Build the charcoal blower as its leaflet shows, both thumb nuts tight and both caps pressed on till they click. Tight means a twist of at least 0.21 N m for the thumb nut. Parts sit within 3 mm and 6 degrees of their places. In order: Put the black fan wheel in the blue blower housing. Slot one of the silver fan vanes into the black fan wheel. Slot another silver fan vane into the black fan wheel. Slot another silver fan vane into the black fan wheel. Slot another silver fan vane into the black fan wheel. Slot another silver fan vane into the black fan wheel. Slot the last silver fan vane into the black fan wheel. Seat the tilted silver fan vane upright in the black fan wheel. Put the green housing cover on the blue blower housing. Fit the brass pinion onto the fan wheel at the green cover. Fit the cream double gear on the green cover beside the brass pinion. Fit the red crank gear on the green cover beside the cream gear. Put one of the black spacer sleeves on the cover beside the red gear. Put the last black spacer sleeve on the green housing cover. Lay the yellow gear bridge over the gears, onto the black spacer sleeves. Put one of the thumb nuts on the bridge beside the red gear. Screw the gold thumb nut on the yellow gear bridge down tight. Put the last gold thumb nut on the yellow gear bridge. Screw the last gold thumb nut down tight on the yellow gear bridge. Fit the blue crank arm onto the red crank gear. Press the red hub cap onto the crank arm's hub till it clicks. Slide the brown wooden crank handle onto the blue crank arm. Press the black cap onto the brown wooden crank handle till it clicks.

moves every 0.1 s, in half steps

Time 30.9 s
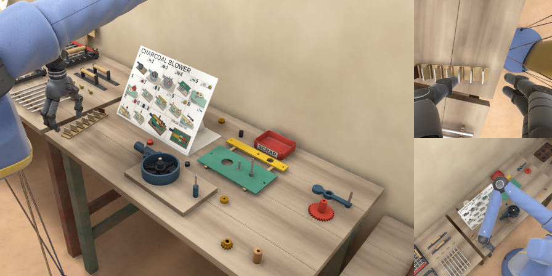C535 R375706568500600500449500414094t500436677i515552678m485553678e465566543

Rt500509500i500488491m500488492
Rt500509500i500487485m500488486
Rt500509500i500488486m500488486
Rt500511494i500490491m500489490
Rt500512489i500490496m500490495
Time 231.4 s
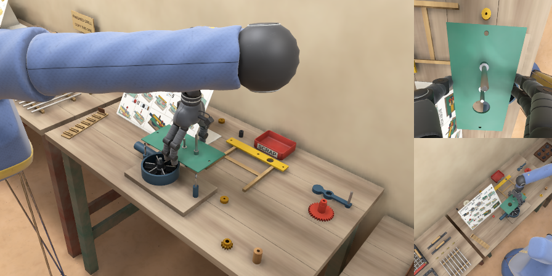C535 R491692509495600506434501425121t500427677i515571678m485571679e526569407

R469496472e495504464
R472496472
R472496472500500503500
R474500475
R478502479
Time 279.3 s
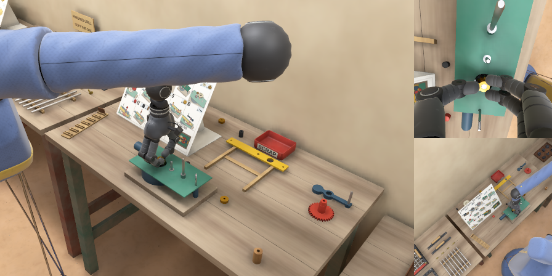C535 R470706510500600500439500421011t500481657i515514660m485515660e528577432

Rt500485501i500516500m500516500
Rt500486502i500517500m500519500
Ri500515500m500519500
Ri500507500m500509500
Ri500502501m500500501
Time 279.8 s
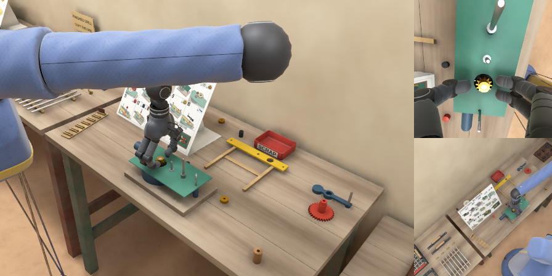C535 R470706510500600500439500421046t500466659i515533660m485537660e528577432

Rm500496500
Ri500499500
R497496503i500499500m500498500
R497492503
R497488500
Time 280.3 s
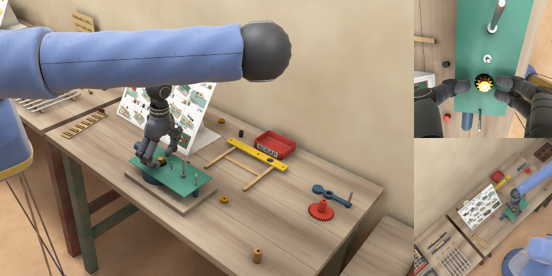C535 R470705511500600500439500421045t500466659i515533660m485533660e528576432

R496482498
R497472500
R497460500
R497448500
R496442501
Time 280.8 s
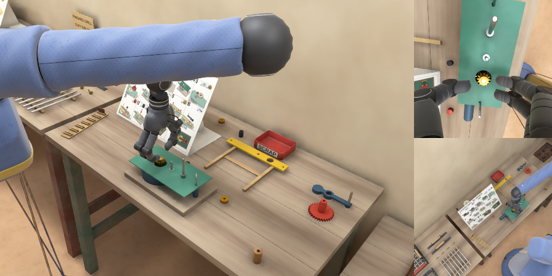C535 R470699510500600500439500421044t500466659i515533660m485533660e527571430

R497448503e495464486
R497456500
R497470500
R499480501
hold
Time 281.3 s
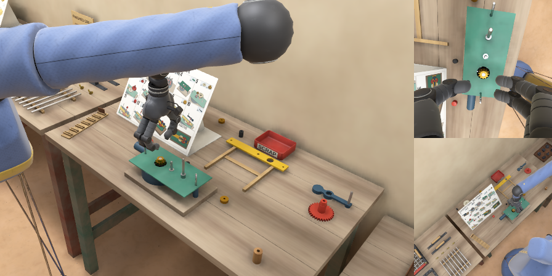C535 R470688510500600500439500421044t500466659i515533660m485533660e526565428

hold
hold
hold
hold
R515496505500504500500
R536494510500510500500
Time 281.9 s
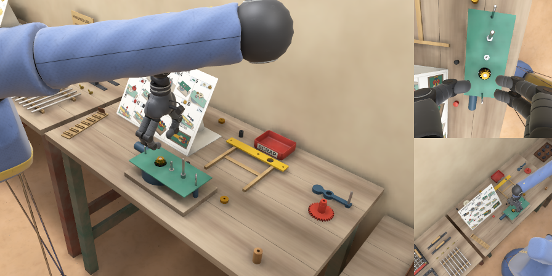C535 R473687511500600500437500422044t500466659i515533660m485533660e526564427

R562492517500516500500
R577490522500520500500e500498470
R588488525500522500500e498496474
R592488527500524497500e500498479
R592490527500524497500e501504486
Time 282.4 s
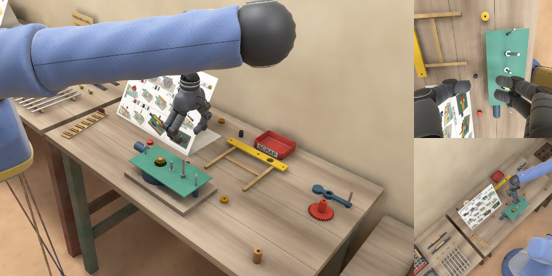C535 R495685517499600500423499436044t500466659i515533660m485533660e526564422

R594490528500524497500e502502493
R590492534501524499500e501504504
R583498538501524499500e502508517
R572500543500528497500e502510528
R559504544500534497500e503512536
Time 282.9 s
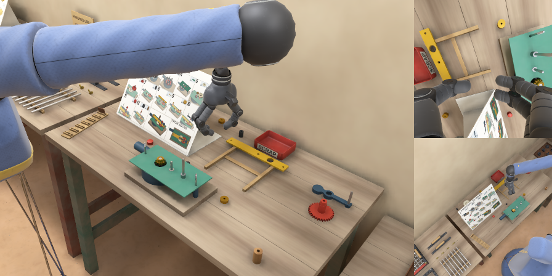C535 R517685527499600500410499456044t500466659i515533660m485533660e526564425

R550506546500536497500e503514538
R549506548500536497500e499498547
R544512552500536497500e495488556
R546510556501536499500e496496558
R544512557501536499500e499514555
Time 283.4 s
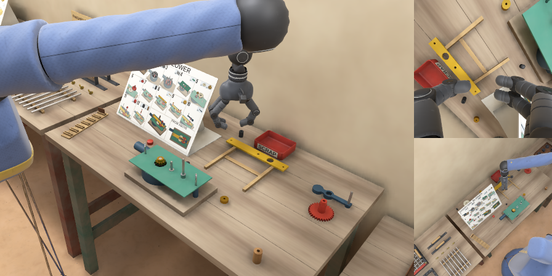C535 R529688539499600499401499484044t500466659i515533660m485533660e526564438

R544512554501536499500
R541516554500536497500
R541514554500536497500
R540514556500536497500
R537512555500536497500
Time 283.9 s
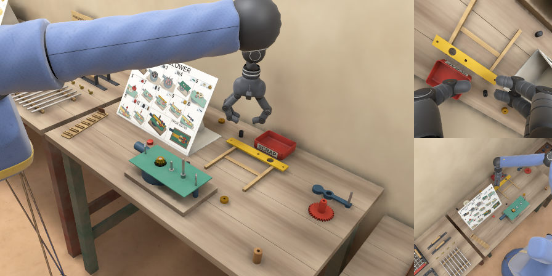C535 R542692554499600499402499518044t500466659i515533660m485533660e525570453

R530514554501536499500
R523512555501534499500e487524560
R514512560500534497500
R501510567500532497500
R481514574500528497500
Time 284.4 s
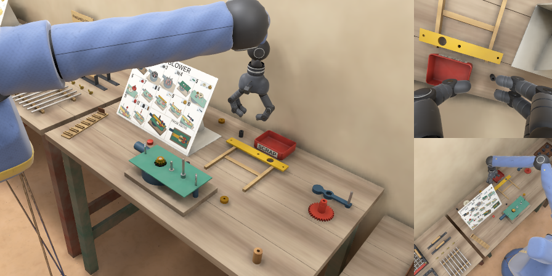C535 R547697571499600499413499550044t500466659i515533660m485533660e521576470

R464516579501526499500
R448518583501526499500
R438514581500524497500
R430510578500518497500e467516574
R429506573501510499500e463492575
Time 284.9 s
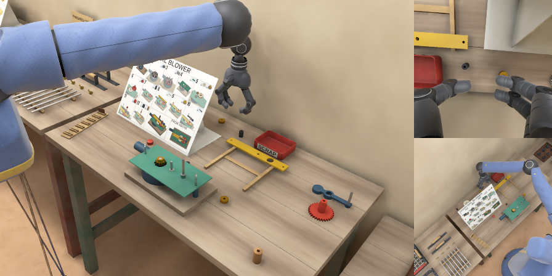C535 R533702593500600499425500567044t500466659i515533660m485533660e514582489

R428504569e461492570
R426502567e462504568
R423510564e463520563
R425502569e462516565
R422508566e456520567
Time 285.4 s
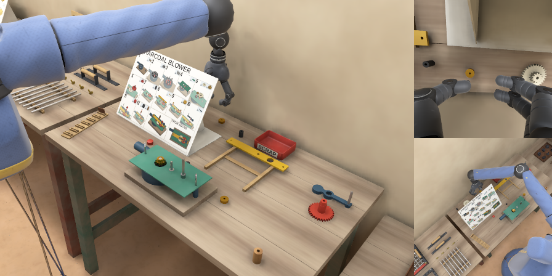C535 R516703609499600500426500567044t500466659i515533660m485533660e504582506

R423504567
R429504559
R441498551
R454500539
R466500528
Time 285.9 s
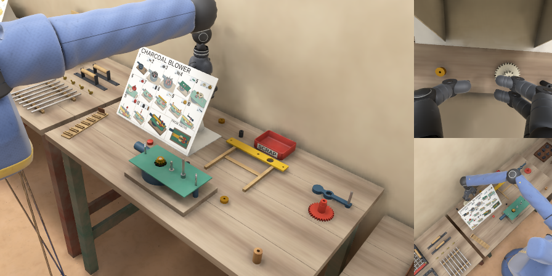C535 R499705624500600500426500567044t500466659i515533660m485533660e494585519

R481500515
hold
hold
hold
hold
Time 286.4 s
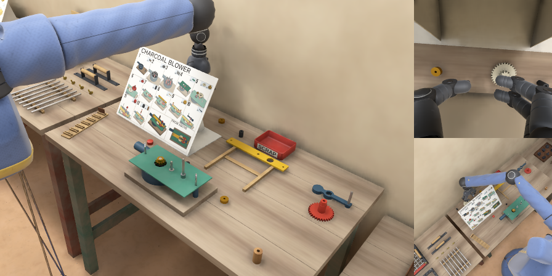C535 R497705625500600500426500567044t500466659i515533660m485533660e492585521

R490498507500502500500
R481502512
R472506520500504500500
R468508527499506499500
R463510531499506499500
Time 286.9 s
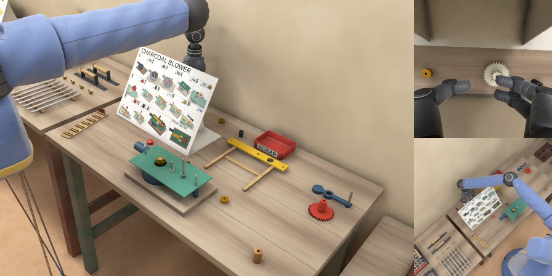C535 R492707630500600499428500570044t500466659i515533660m485533660e488587525

R463514528501506499500
R469518523501506499500
R478520517500506500500
R482518513500504500500
R490516507500504500500
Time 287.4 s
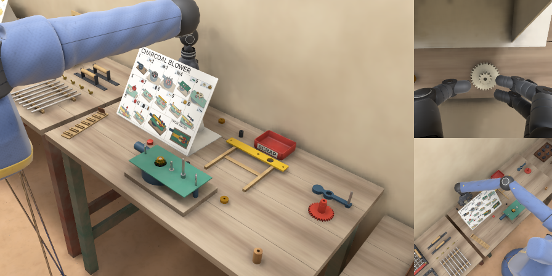C535 R486712635500600499431500573044t500466659i515533660m485533660e482592531

R491508502
hold
R497496500501500499500
hold
hold
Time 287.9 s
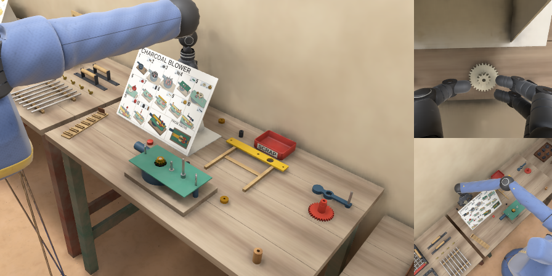C535 R486713635500600500432500573044t500466659i515533660m485533660e482593531

hold
hold
R497500500500498500500t500503499i500499500m500499500e491502508
R497506500501496501500t500505498i500497499m500497499e493504504
R497512500503494503500t500502500i500499500m500499500
R499514499503492503500i500499500m500499500
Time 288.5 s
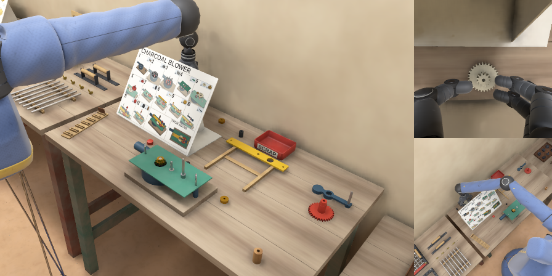C535 R486714636499600501430499572039t500469658i515531660m485531660e482593531

R496522498503490503500
R497516503504492502500
R496514501503494503500
R496514498501498501500
R497510500
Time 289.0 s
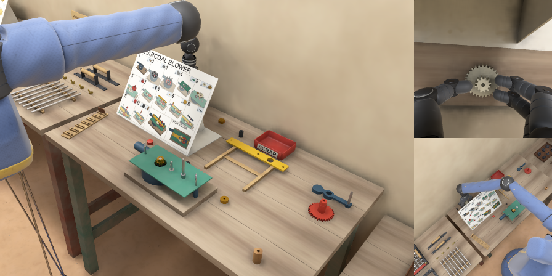C535 R486720636496600503426496567040t500468659i515531660m485531660e483596530

R497506500
R497502500
hold
hold
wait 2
R497500500
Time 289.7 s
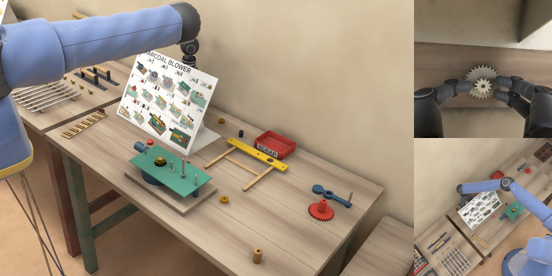C535 R486721636496600503426495567040t500468659i515531660m485531660e483597530

hold
R497502500
hold
R499502499
hold
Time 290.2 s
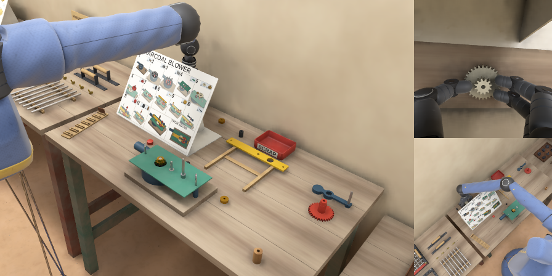C535 R486722636496600503426495567040t500468659i515531660m485531660e483598530

R496500498
R496500498
hold
R499500499
R497502500
R497498500t500499500
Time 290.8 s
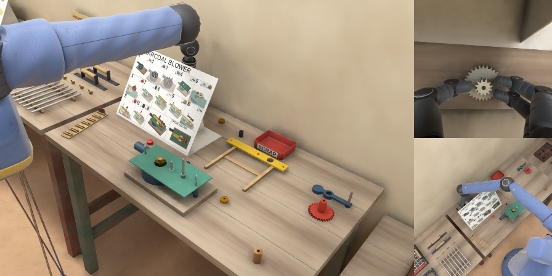C535 R486722636497600503426496567040t500469658i515531660m485531660e483598530

hold
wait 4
Rt500501500i500499500m500499500
Rt500505500i500495500m500495500
hold
Ri500495500m500495500
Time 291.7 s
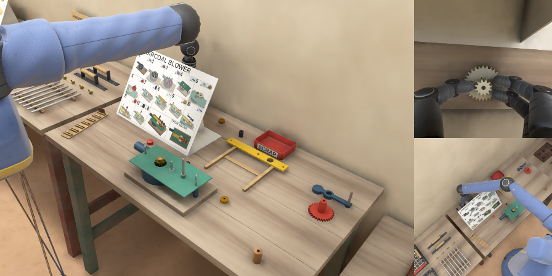C535 R486722636497600503426496567033t500472658i515527660m485527660e483598530

Rt500502500i500495500m500495500
Rt500502500i500495500m500495500
Rt500502500i500495500m500495500
Rt500503500i500495500m500495500
Rt500499500i500499500m500499500
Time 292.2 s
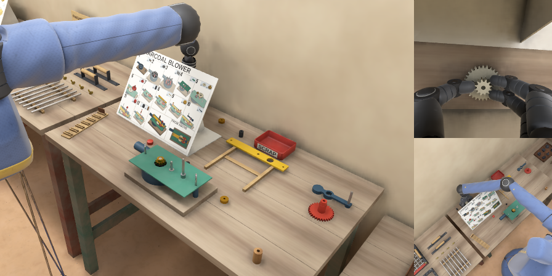C535 R486722636497600503426496567025t500474659i515521660m485522660e483598530

Rt500505498i500496498m500496498
R497500500t500511494i500492495m500492495
Rt500515492i500489494m500489494
hold
R497500500t500515493i500487495m500488495
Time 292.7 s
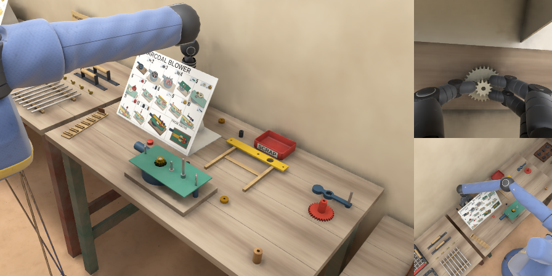C535 R486722636497600503426496567022t500476658i515520659m485520659e483598530

hold
hold
Ri500487494
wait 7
R497496500
hold
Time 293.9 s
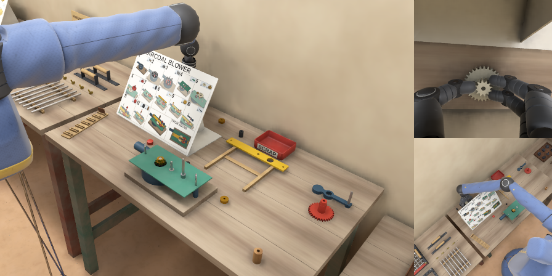C535 R486722636497600503426496567022t500476658i515520660m485520659e482598531

R496492498
R496490498
R497486500
R497484500
R497480500
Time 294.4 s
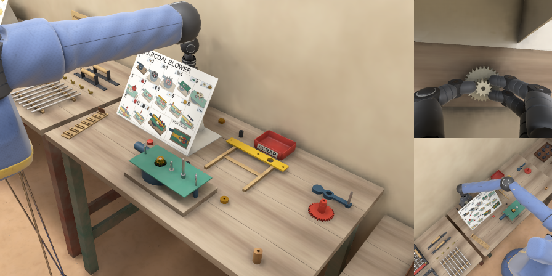C535 R486720636497600503426495567022t500476658i515520660m485520659e483597530

R497478500
R499482499
R497488497
hold
R497496500
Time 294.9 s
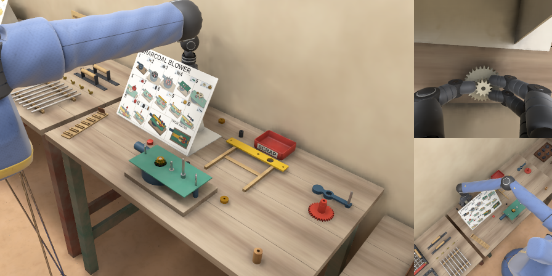C535 R485717636497600503426495567022t500476658i515520660m485520659e484595529

hold
hold
hold
R502480496
R505462493499500499500
R513444485
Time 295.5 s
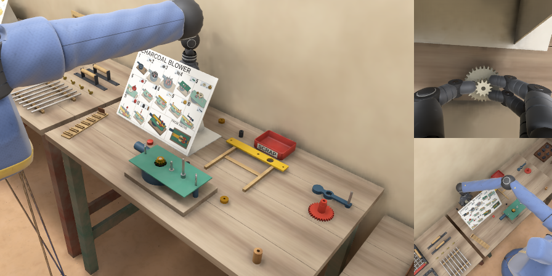C535 R486715635497600503426496567022t500476658i515520660m485520659e485593529

R518438478
R533448468
R541464459497498500500
R549482450e528484469
R552488447
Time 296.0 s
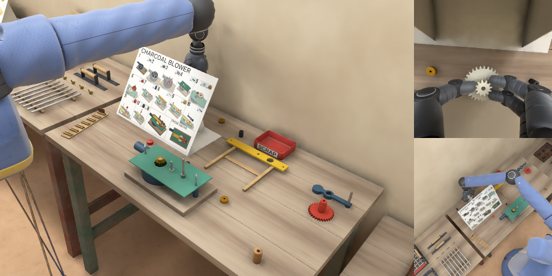C535 R494703628497600502426497567022t500476658i515520660m485520659e493585520

R559492443500498500500i500486493m500489496
R561492442
R559494440
R561492439
R559492440499498501500e527494459
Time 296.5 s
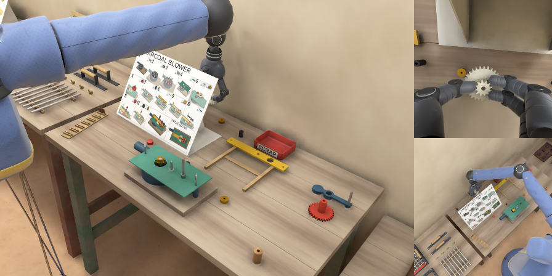C535 R512701611497600502425497566022t500476658i515520660m485520660e505583505

R559492440e527492456
R558494442e525494459
R558496439
R558488442499498499500
R557490437
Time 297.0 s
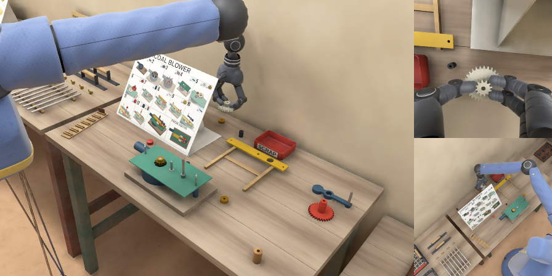C535 R529700595497600501424497565022t500476658i515520660m485520660e512580491

R554488437500492500500
R554488434500486500500
R554486434500484500500e518486454
R550484436500482500500e516484455
R543482437500482500500e515484457
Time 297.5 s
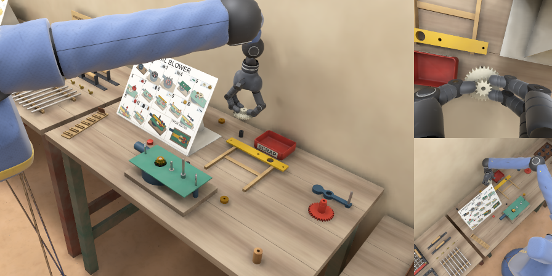C535 R542698580497600502418496557022t500476658i515520660m485520660e519576477

R531484433499482499500
R516486437499478499500
R501482442500472500500
R485484446499468501500
R475484449499466501500
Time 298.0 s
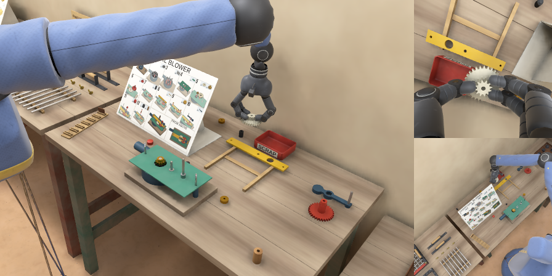C535 R547695562497600501407497535022t500476658i515520660m485520660e523570462

R462484453500464500500
R454484450500464500500
R450484451499464501500e503476459
R450486451499464501500
R448486452499464501500
